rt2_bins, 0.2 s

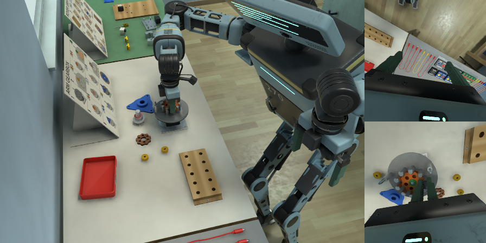R 413 -277 929, 0 0 -100, 28 96 0, 10. L 366 361 1222, 0 0 -100, 0 100 0, 110. Base. Camera 885 712 1894, -33 -64 -69, -87 49 -4

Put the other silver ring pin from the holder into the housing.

0 128 128 127 128 128 128 255 128 128 128 128 128 128 0 128 128 128
